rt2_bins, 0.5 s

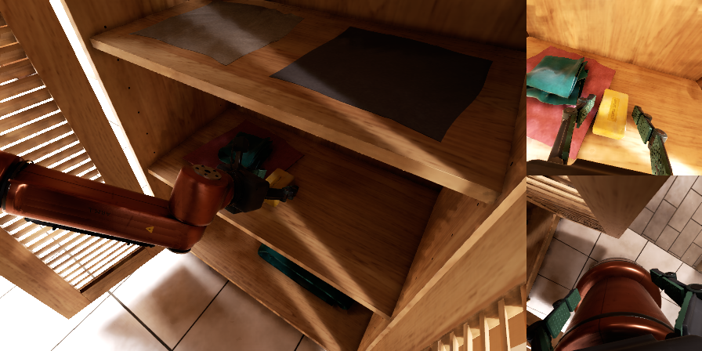R 267 -54 20, 0 0 -100, 0 -100 0, 138. L 442 522 38, 58 54 -62, 68 -73 1, 82. Camera 346 69 550, 10 68 -73, 99 -17 -2

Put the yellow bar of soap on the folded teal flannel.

0 128 128 128 128 128 128 0 128 128 128 128 128 128 170
